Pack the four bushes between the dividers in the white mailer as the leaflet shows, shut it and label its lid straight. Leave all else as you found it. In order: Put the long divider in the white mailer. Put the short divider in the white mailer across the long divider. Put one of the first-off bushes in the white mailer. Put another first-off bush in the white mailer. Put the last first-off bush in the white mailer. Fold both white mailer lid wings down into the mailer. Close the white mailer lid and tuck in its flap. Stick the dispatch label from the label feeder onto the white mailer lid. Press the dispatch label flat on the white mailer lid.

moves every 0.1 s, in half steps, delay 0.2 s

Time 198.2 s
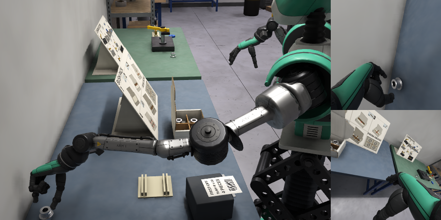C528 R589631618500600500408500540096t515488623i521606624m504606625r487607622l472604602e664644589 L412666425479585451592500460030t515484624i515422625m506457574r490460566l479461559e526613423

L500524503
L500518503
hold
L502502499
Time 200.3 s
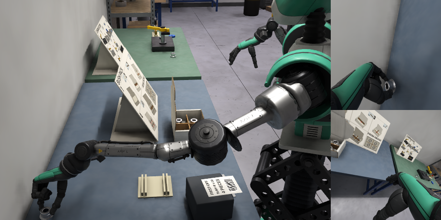C528 R589631618500600500408500540096t515488623i521606624m504606625r487607622l472604602e664644589 L412671425479585451592500460012t515474624i516436625m506456572r490460564l479461557e526614425

Li502516495m500500497l501499498
Lt501483495m500500497r500500497l500500498
L500492500m500500497l500500498
L500480500m500500497r499499497l500500498
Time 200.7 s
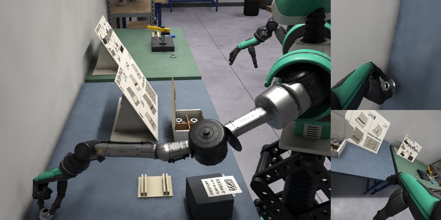C528 R589631618500600500408500540096t515488623i521606624m504606625r487607622l472604602e664644589 L412671425479585451592500460012t516473624i515436625m506456568r491460560l479460554e526614425

L500464500i503517495m500500497l500499498
L502448496
L507438499m500499498r500499499l500499499
L514438504
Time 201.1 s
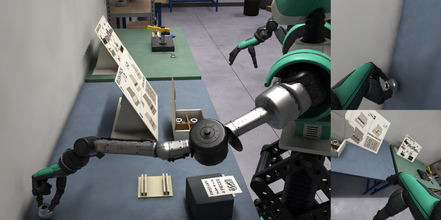C528 R589631618500600500408500540096t515488623i521606624m504606625r487607622l472604602e664644589 L412665425479585451592500460012t516473624i515436625m506456564r490459557l479459552e526613422

L528452521500502500500e517486458
L547470536500504500500r500499499l500499499
L569488550500504500500
L582496557502506499500
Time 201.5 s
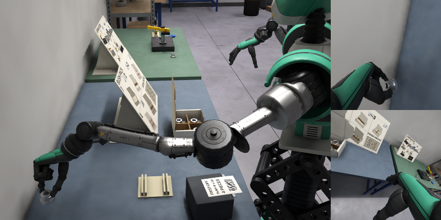C528 R589631618500600500408500540096t515488623i521606624m504606625r487607622l472604602e664644589 L416655427478585452591500459012t516473624i516436626m506455563r490458557l478459551e528611417

L589496562502506499500
L591494565500506497500
L592494567500506497500
L593496564500506497500
